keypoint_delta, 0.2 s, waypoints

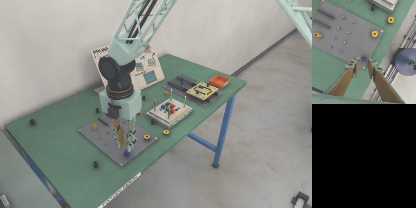R -114 633 633, 0 100 1, 91 0 -42, 30. Base. Camera 710, 1 57 82, 100 -1 0

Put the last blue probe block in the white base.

R502505501498500498498500498 B500500500
